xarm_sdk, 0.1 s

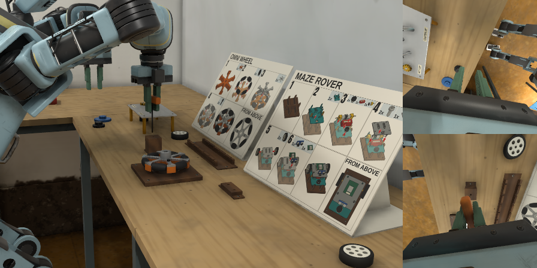R 443 -221 139, -1 0 -100, 100 7 -1, 15. L 374 80 162, 0 0 -100, -100 3 0, 26. Base. Camera -154 -1483 430, 50 83 -26, 86 -51 2
right.set_servo_cartesian([442.9, -220.8, 138.8, -179.7, 0.3, 93.8])
right.set_gripper_position(115)
left.set_servo_cartesian([374.3, 80.2, 161.6, 179.8, 0.0, -91.5])
left.set_gripper_position(205)
base.move(0.0, 0.0, 0.0)

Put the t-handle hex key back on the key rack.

right.set_servo_cartesian([443.8, -221.2, 133.8, -179.8, 0.1, 94.1])
right.set_gripper_position(1)
left.set_servo_cartesian([374.0, 79.8, 161.6, 179.8, 0.0, -91.5])
base.move(0.0, -0.2, 0.0)
